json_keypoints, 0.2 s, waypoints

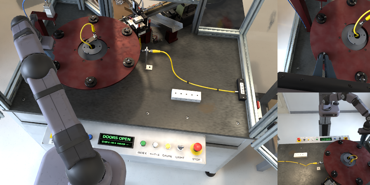R 585 327 1021, 28 0 -96, 0 -100 0, 8. Camera -92 -160 1907, 52 5 -85, 12 -99 1
{"arm": {"points": [551.9, 326.5, 1136.8, 585.0, 340.4, 1021.4, 584.9, 312.7, 1021.4]}}

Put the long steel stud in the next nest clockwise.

{"arm": {"points": [551.9, 326.5, 1135.8, 584.9, 339.4, 1020.4, 584.9, 313.7, 1020.4]}}
